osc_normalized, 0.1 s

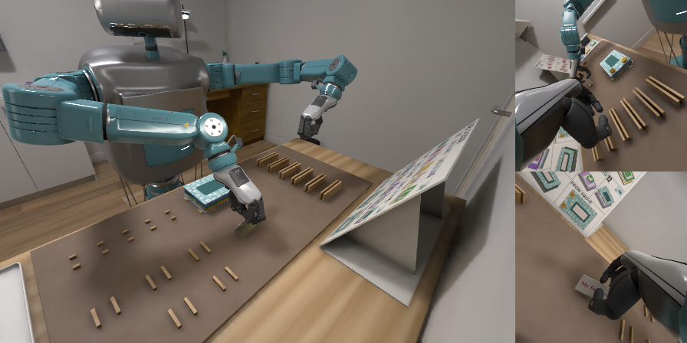R 630 -64 844, 1 0 -100, 100 -1 1, 7, tips 18 31 105, 18 60 106, 6 45 65. L 572 257 942, 0 0 -100, -1 100 0, 2, tips 18 -35 106, 18 -59 108, 6 -44 74. Base. Camera 932 -350 1230, -59 62 -52, 71 70 4

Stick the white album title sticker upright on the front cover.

[0.000, 0.000, 0.000, 0.000, 0.000, 0.000, 0.95, -0.003, 0.010, 0.002, -0.001, -0.007, 0.001, 0.000, -0.001, -0.009, 0.000, 0.000, 0.000, 0.000, 0.000, 0.000, 0.96, 0.000, 0.000, 0.000, 0.000, 0.000, 0.000, 0.000, 0.000, 0.000, 0.000, 0.000, 0.000]
